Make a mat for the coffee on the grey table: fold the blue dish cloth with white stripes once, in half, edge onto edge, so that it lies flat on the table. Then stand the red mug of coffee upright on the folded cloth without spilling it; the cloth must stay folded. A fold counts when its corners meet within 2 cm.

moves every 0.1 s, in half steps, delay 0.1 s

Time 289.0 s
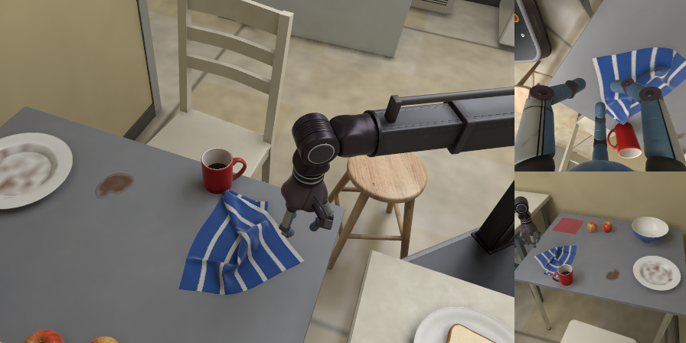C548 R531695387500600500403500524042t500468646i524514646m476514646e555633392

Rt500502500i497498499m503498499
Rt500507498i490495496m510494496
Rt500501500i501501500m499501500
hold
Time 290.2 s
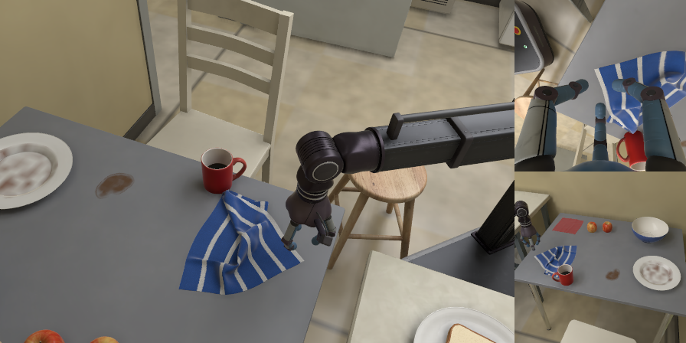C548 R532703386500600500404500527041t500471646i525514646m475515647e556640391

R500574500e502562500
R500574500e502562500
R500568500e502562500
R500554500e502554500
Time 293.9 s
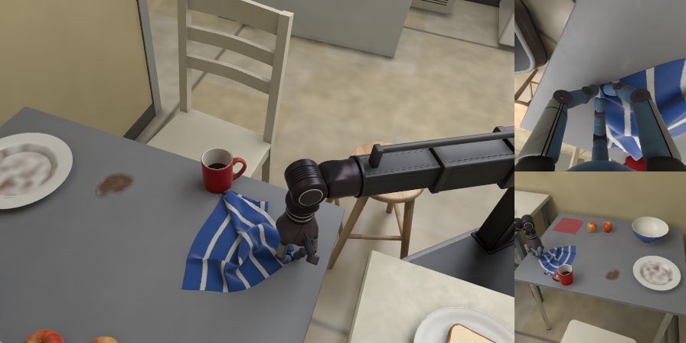C548 R528722388500600500403500525008t500490647i513507646m489506646e553660393

R492500503t500505500i497499501m504499501
R493500505t500506499i496498500m504498500
Rt500502499i495497500m501500500
R494502503m501500499
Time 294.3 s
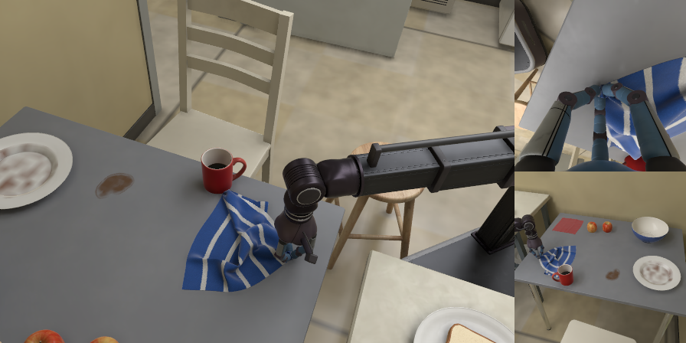C548 R528722388500600500403500525004t500492648i510506647m491505647e552660393

Rt500506498i496498498m505498498
Rt500512495i490495494m512494494
Rt500516492i485492490m517491490
Rt500517491i483490489m519490488
Ri483490489
R496498501t500516491
R496486501e500486502
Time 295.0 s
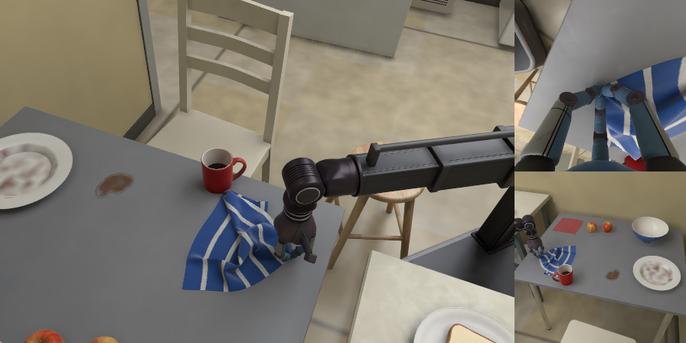C548 R528722389501600500403501525002t500493648i509505647m492505647e552660393

R496472501e500472502
R500464500e502464502
R500468500e502470502
R500482500
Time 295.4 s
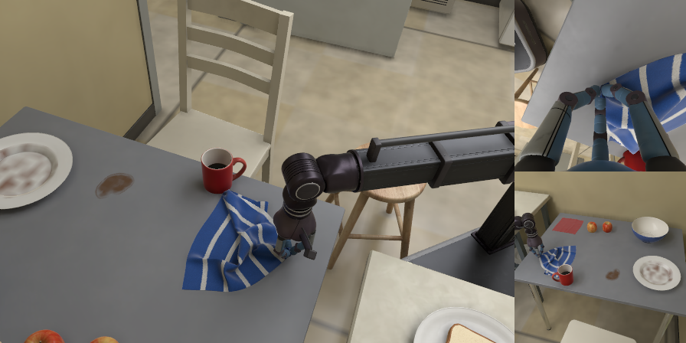C548 R527718389500600500403500526002t500493648i509505647m492505647e551657393

hold
hold
hold
R502500500497500510500
R502498500495500523500
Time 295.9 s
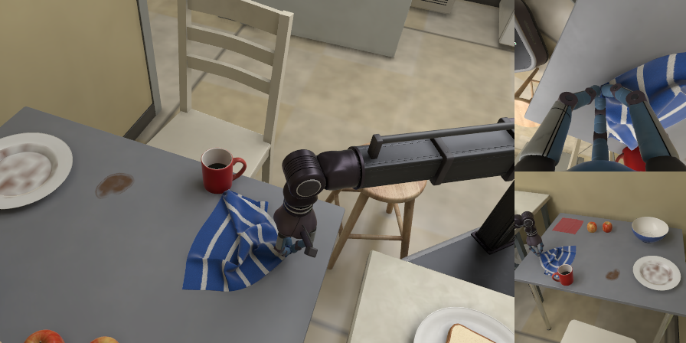C548 R527716389500600500403500525002t500493648i509505647m492505647e551655393

R504492497491500540500
R501482496489500554500
R490470489487500564500
R475458481487500566500
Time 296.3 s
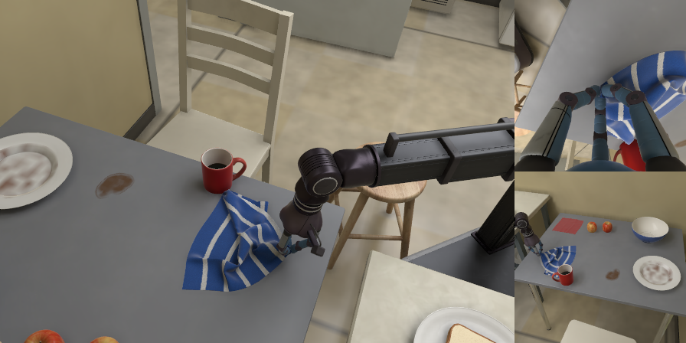C548 R527715388479598496405481526002t500493648i509505647m492505647e566655396

R448450473488500562500
R425450466491496554500
R414458465500486540500
R415470469512472529500
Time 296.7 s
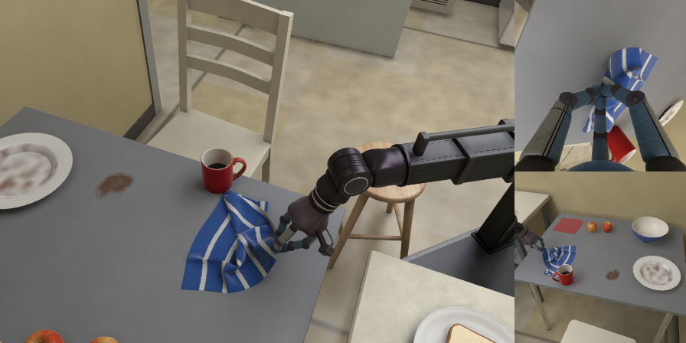C548 R520709385452587490415456527001t500493648i509505647m492505647e574655395

R424480474523460521500
R432488479532452516500
R439492482536446513500
R441496484540444511500
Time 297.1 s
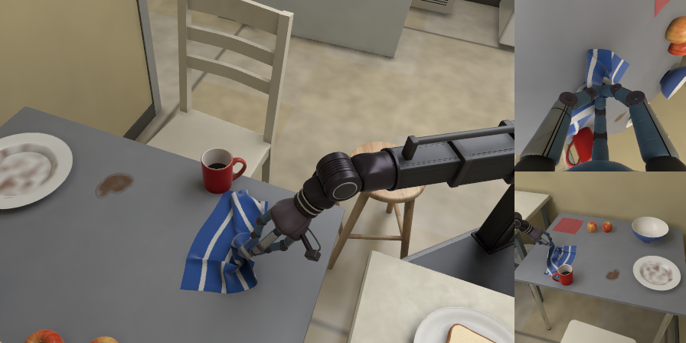C548 R505704380442580488419442503001t500493648i509506647m492505647e565655392

R443498486540444509500
R443500486541444506500
R442504486541444504500
R442506486541444502500
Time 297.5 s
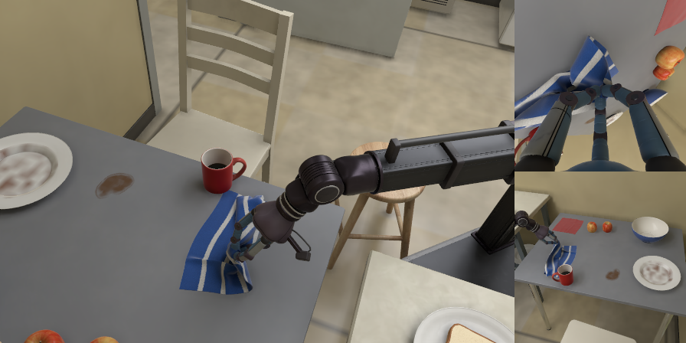C548 R498704378441580488425441471001t500493648i509506647m492505647e558655390

R442510488540444500500
R442512488540444498500
R442516490540442496500
R440520490539442493500
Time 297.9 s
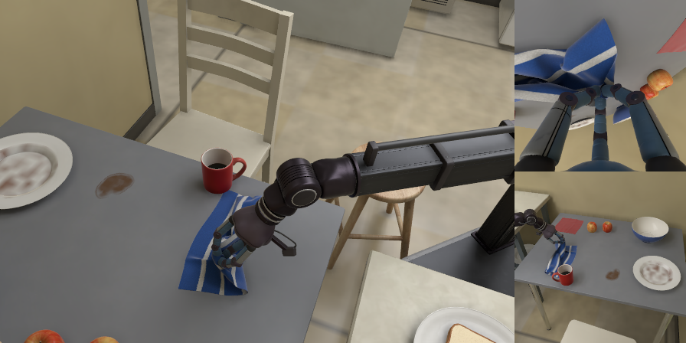C548 R487706375445583489442453434001t500493648i509506647m492505647e544655387

R442524492538444485500
R443528494535446477500
R449534497532450467500
R455536498526456458500
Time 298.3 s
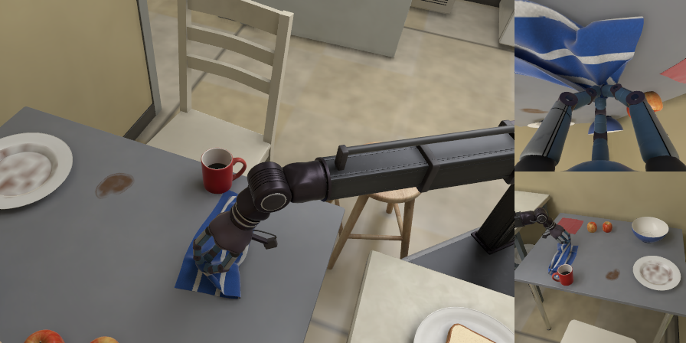C548 R480709374454588490460470413001t500494648i509506647m492505647e533655385

R466536501521468447500
R474530502518480441500
R482520502514490443500
R490510501510496454500
